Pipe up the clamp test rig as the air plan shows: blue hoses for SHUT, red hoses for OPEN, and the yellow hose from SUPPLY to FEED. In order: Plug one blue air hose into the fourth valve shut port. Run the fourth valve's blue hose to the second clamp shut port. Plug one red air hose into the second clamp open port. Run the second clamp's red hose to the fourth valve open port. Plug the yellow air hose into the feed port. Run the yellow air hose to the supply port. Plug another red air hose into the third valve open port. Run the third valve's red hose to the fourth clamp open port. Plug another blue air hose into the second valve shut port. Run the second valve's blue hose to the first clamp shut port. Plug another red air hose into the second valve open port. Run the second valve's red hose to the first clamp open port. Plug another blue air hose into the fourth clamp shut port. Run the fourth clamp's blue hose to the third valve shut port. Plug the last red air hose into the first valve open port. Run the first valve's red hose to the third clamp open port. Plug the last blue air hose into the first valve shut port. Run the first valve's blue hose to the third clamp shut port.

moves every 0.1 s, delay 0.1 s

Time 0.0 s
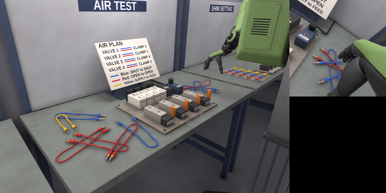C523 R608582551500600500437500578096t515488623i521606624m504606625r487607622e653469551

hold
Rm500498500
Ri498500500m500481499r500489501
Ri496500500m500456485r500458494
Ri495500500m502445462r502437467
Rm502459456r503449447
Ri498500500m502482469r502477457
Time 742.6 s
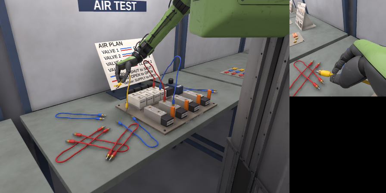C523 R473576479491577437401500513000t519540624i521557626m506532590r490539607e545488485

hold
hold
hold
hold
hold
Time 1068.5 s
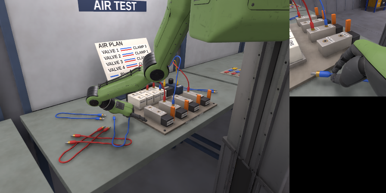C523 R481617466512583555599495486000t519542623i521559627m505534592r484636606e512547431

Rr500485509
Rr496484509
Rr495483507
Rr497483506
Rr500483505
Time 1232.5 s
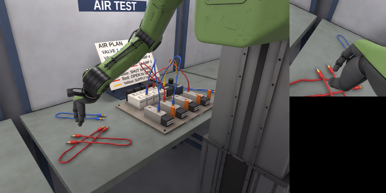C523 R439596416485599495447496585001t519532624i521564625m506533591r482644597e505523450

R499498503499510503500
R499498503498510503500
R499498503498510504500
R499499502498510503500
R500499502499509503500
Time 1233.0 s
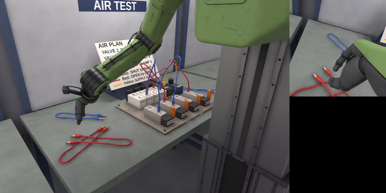C523 R438595418477597495465496593001t519532624i521564625m506533591r482644597e505525449

R500498502499508503500
R499498501500505502500
hold
R500500500
R501500500500500500500
R501500500500501500500
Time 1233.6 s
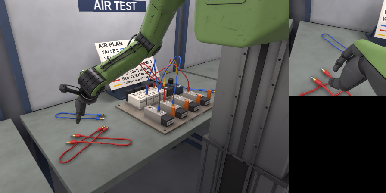C523 R438594418474596497474496597001t519532624i521564625m506533591r482644597e505527447

R500500501500504501500
R499499502499506503500
R499499502499507503500
R500499502499508503500
R500499501499508503500
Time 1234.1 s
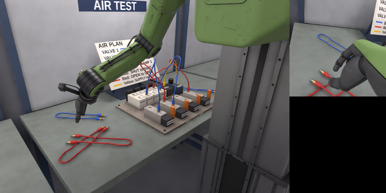C523 R438594419470595498484497599001t519532624i521564625m506533591r482644597e505528446

R500498501499507503500
R499498501500506502500
R499499502500506502500
R500499502499506502500
R500499501499505502500
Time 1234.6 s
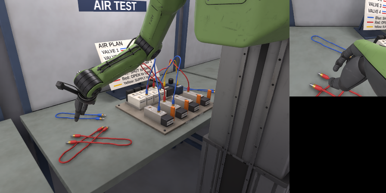C523 R437593420465594501497497600001t519532624i521564625m506533591r482644597e504530444

R500499501500505502500
R500499501500505502500
R500499501500504502500
R500499501500504502500
R500499501500504502500
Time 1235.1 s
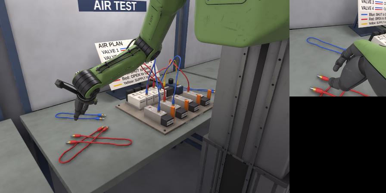C523 R437593421462592504505498600001t519532624i521564625m506533591r482644597e504531443

R500499501500503501500
R500499500500502501500
R500500500500502501500
R500500500500502501500
R500499500500502501500
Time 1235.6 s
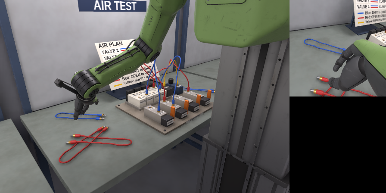C523 R437593421460592506511499599001t519532624i521564625m506533591r482644597e504531443

R500499500500502501500
hold
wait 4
R499500499
hold
hold
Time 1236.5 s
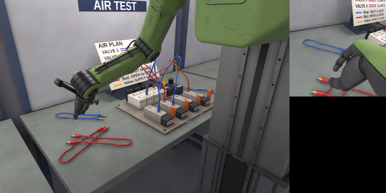C523 R437592421459591506513499599001t519532624i521564625m506533591r482644597e503532442

R501500500
hold
R500504500e500504500
R500511500e500511500
R500518499e500519500
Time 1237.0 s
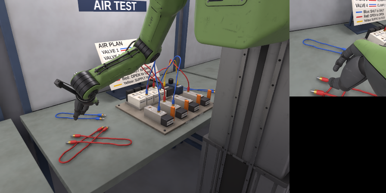C523 R437594421459591506513499599001t519532624i521564625m506533591r482644597e504532442

R500524499e501523499
R500528499e501525498
R500528499e501524498
R500524499e501523499
R501523499e500522500
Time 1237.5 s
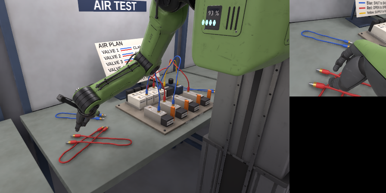C523 R436608421460591506513500599001t519532624i521564625m506533591r482644597e504544442

R501522500e500522500
R500521500e500522500
R500517499e499521501
R500511499e499515501
hold
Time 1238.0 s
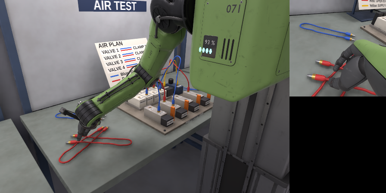C523 R437618421460591506513499599001t519532624i521564625m506533591r482644597e504557442

hold
hold
hold
R501502500
R502504499499500500500
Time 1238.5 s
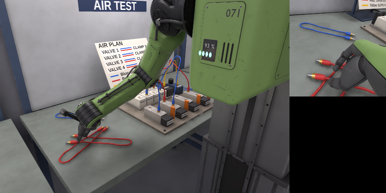C523 R437619421459591506513499599001t519532624i521564625m506533591r482644597e503558442

R503505499
R504506499499501499500
R503507499499501499500
R502508499498500499500
R500507500
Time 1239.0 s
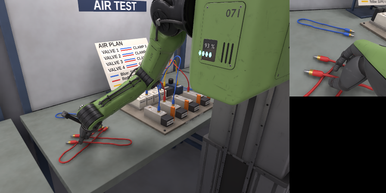C523 R438622421460592505514501599001t519532624i521564625m506533591r482644597e505559441

R499506501
R497503500
R497501500
R496501500t500499500
R496501501
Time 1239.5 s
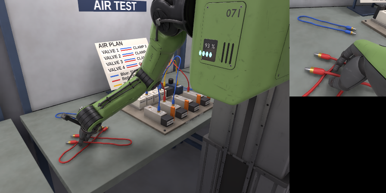C523 R437624421461592504513502599001t520533624i521564625m506533591r482644597e505560441

Rt500499500
Rt500501499
R499501500t501502499
Rt501503499
Rt500499501
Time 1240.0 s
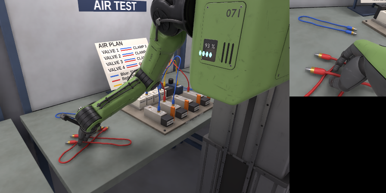C523 R437624421461592504514502599000t520534623i521564625m506533591r482644597e505560440

Rt499501501i499492500
Rt500506501i500492500
Rt500510500
Rt500508500i500495500
Rt499510498
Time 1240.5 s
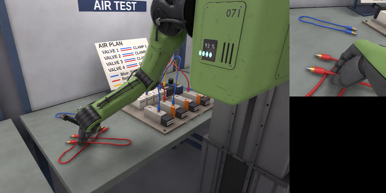C523 R436624421461592504513502599000t520539625i522558626m506533591r482644597e504560440

R500501502t498511495
Rt497507497
Rt496503497
Rt496503497i499494498
Ri499493498
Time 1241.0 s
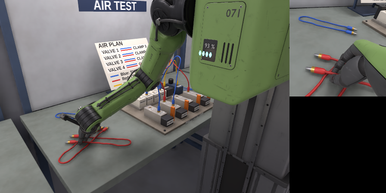C523 R436624421461592504513502599000t519539624i521557626m506533591r482644597e504560440

Rt498505498
Rt500503500i500494498
Rt501502500
Rt501503500
R500501500t502506500
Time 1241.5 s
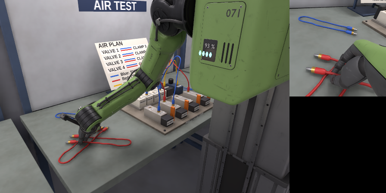C523 R436624421461592504513502599000t519539624i521556626m505533591r482644597e504560440

Rt502510498
Rt502513497i499493498
Rt502514495
Rt502512495
Rt502508496
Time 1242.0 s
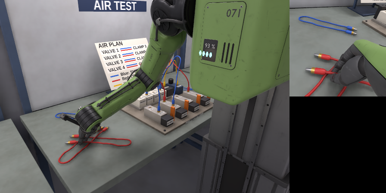C523 R436624421461592504513502599000t519541625i521557627m506534592r482644597e504560440

Rt504496501i500496499
Rt508479502
Rt509469502i500498499
Rt507467501i500499500
Rt496492501i499503501
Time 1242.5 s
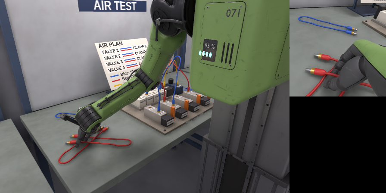C523 R436624421461592504513502599011t527518627i521554626m506533591r482644597e504560440

Rt492509500i499505501
Rt493516500i499508501
R500501500t496512500i499509502
Rt495517499i501508502
R501502502t493520497i502505502
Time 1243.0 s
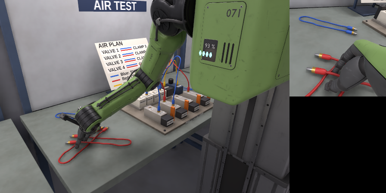C523 R436624420460592504513502599009t522522627i520560627m506533591r482644597e504560440

Rt493519496i503501501
Rt492512496i502496499
Rt494499499i501492498
Rt495485501
Rt498473502
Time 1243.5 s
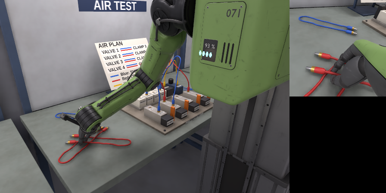C523 R436624420461592504513502599000t518538624i523557627m505533591r482644597e505560440

Rt500466502
Rt503461501
R498502500t502471499
R498500501t500492500
R498499501t499518502
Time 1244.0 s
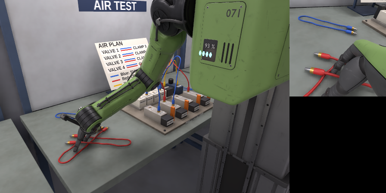C523 R436624421461592504514502599032t521497626i523554626m506533591r482644597e505560440

R498498501t499526502
Rt499526500
Rt496526497
Rt494524495
Rt493519494
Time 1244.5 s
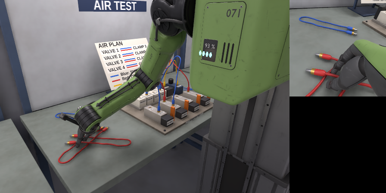C523 R436624420461592504513502599000t520529626i523554626m506533591r482644597e504560440

hold
Rt498502498
R500499501500500500500t501496501
Rt502495502
hold
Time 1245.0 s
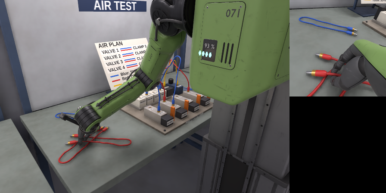C523 R436624421461592504513501599000t518536624i523555626m505533591r482644597e504560440

hold
Rt500504500i499498499
Rt501507499i499499499
Ri499500499
R500500499i499500500
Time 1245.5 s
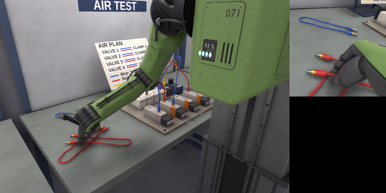C523 R436624421461592504513501599000t519536625i522555626m506533591r482644597e504560440

hold
hold
hold
hold
hold
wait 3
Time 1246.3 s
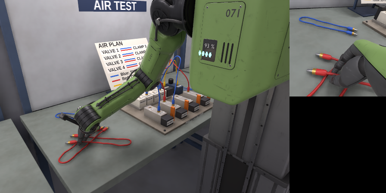C523 R436624421461592504513501599000t519537625i522556626m506533591r482644597e504560440

R500500501
hold
R500499500
R500497500
R500495500501500500500
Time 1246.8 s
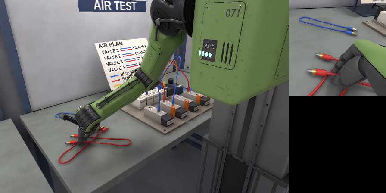C523 R436624421461592504513501599000t519537625i522556626m506533591r482644597e504560440

R501494500
R501493500501500501500
R500491500501500501500
R500491500
R501493500501500500500
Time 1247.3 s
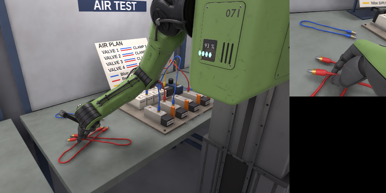C523 R436620421459591506513500599000t519537625i522556626m506533591r482644597e503559441

R501494500501500500500
R500494499
R500495500
R500496500500500500500
R500498500500500500500
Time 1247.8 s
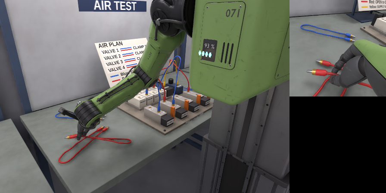C523 R436617421459591507513498599000t519537625i522556626m506533591r482644597e503558442

R500499500
hold
hold
hold
hold
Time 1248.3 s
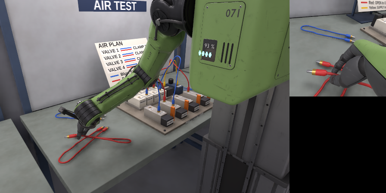C523 R436616421459591508513498599000t519537625i522556626m506533591r482644597e503557442

R500499500499500501500
R500499500499500502500
R500499500499500502500
R501499500498500503500
R501498500498500504500
R501497500498501504500
